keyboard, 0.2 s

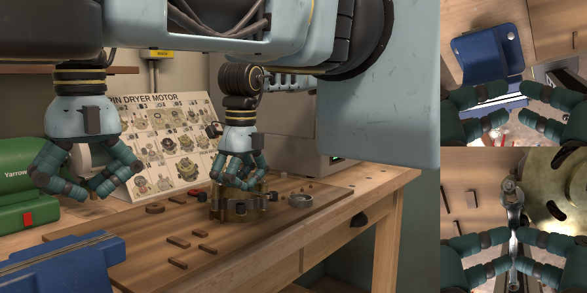R 37 227 744, -1 100 -1, 69 1 72, 3, tips 19 -9 109, 19 10 109, -19 8 109, -19 -9 109. L -165 155 469, 0 100 0, 84 0 54, 10, tips 19 13 109, 19 -13 109, -19 -13 109, -19 13 109. Base. Camera 318, 0 18 98, 100 0 0

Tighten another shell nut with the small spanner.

R> a3 s1 e2 x3 L> x1
